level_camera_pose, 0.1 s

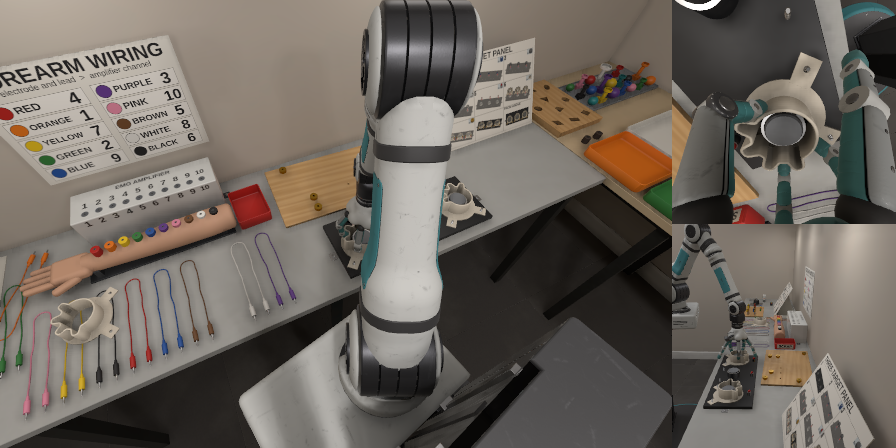R 76 760 524, -1 100 -1, -80 -2 -60, 73, tips 0 -44 146, 96 -31 142, 26 36 146, -26 37 146, -89 -29 145. Base. Head -37 54. Camera 816, 0 81 59, 100 0 0
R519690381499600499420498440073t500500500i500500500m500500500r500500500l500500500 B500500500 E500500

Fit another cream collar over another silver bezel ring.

R519691381499600499420499440058t500526491m483479491r516480492l499500500 E501500
